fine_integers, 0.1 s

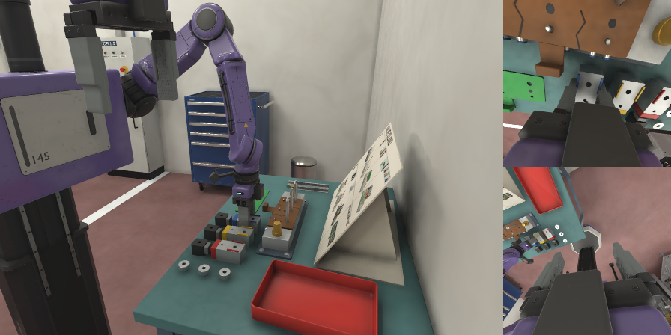R 478 -105 424, 0 0 -100, 0 -100 0, 94. L 404 287 26, 0 0 -100, 18 -98 0, 38. Base. Camera 773 -366 468, -44 82 -35, 88 47 -2
47836,-10506,42437,31415,-21,7,9400,40353,28745,2574,31277,2864,-15,3772,0,0,0

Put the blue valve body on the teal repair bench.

47819,-10521,42439,31415,-21,17,9400,40363,28750,2560,31274,2862,-41,5172,23,-3,-2
